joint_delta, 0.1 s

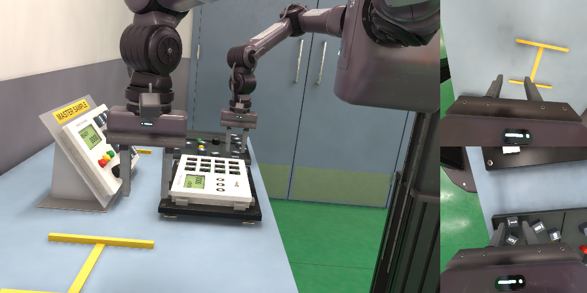R joints 97 59 -124 117 -63 -9 -135, 379 -257 50, 0 0 -100, 98 18 0, 38. L joints 115 69 -125 103 -76 6 -133, 445 382 150, 0 0 -100, 97 26 0, 46. Torso joints 776. Base. Camera 263 893 378, 14 -95 -27, -98 -17 9

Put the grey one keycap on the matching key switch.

R479493492483522489476500 B500500500
